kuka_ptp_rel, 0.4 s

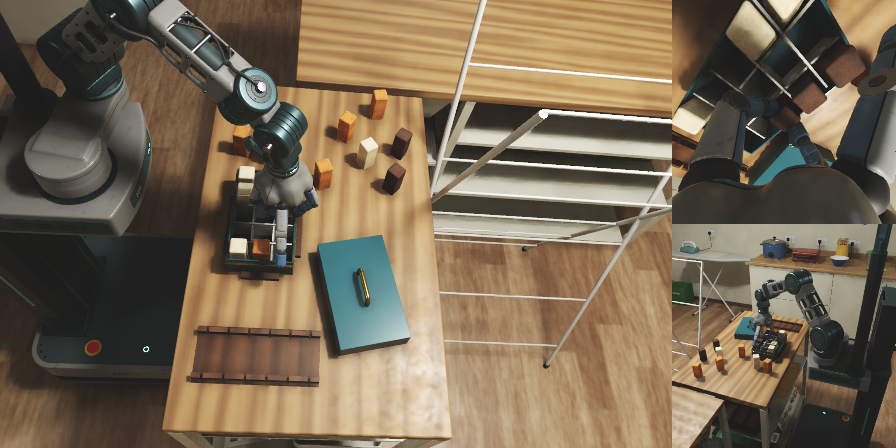R joints -81 111 35 90 -3 53 -26, 477 -42 80, 4 1 -100, 100 -1 4, 29, tips 0 -23 157, 126 0 136, 0 25 158, -126 0 136. Torso joints 594. Base. Camera 492 -594 1011, 9 49 -87, 100 0 10

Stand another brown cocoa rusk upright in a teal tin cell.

PTP_REL {A1 0.26, A2 -0.21, A3 -1.21, A4 -0.10, A5 -0.10, A6 1.30, A7 0.07}
GRIP(37.1)
SET_thumb({thumb_x 0.0, thumb_y -8.0, thumb_z 0.8})
SET_middle({middle_x 0.0, middle_y 10.3, middle_z 1.2})
